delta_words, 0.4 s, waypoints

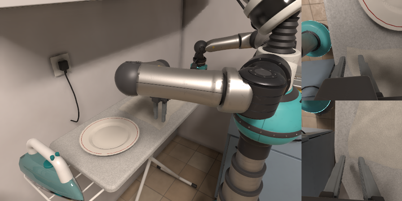R 247 507 1022, -1 100 0, -81 -1 58, 28. L 27 502 723, -2 100 2, -82 -3 58, 28. Camera 1435, -1 50 87, 100 3 0

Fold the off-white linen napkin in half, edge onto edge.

R right 4 down 36 away 1 tipaway 0 L right 5 down 36 near 8 tipaway 0
